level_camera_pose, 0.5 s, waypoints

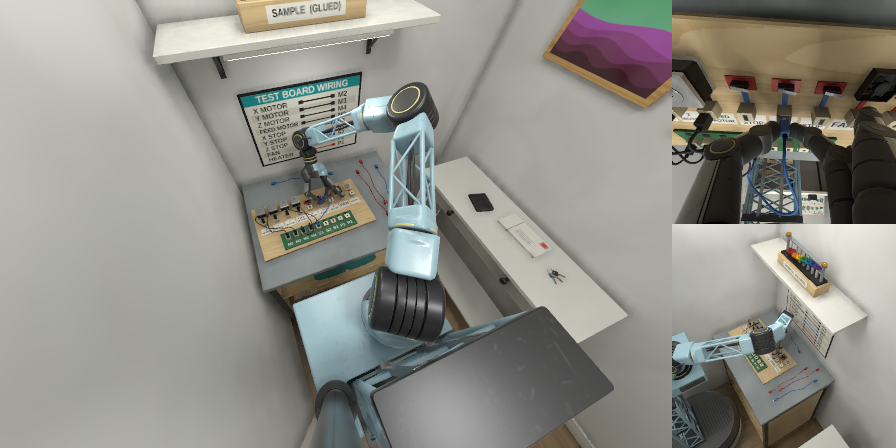R -76 838 677, 19 87 -45, 92 1 40, 7, tips 0 -15 175, 30 103 173, 0 15 178, -30 103 174. Base. Camera 901, 0 84 54, 100 0 0
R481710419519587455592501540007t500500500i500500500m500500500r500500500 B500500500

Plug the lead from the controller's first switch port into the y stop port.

R481710419519588455592501540000t500525486i500505496m500458475r500506496
